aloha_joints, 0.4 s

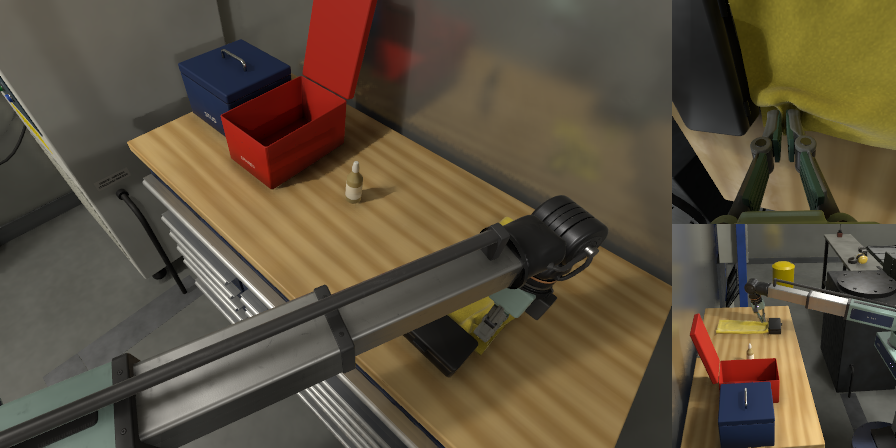R joints 24 95 192 203 -6 -109 -109, 772 -342 27, -26 0 -97, 96 -11 -26, 4. Torso joints 678. Base. Camera 393 -322 624, 48 42 -77, 69 -73 3
[0.412, 1.658, 0.192, 0.203, -0.111, -1.895, -1.899, 0.05, 0.678, 0.000, 0.000, 0.000]

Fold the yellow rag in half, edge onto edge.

[0.410, 1.662, 0.195, 0.205, -0.111, -1.898, -1.897, 0.22, 0.678, 0.000, 0.000, 0.000]
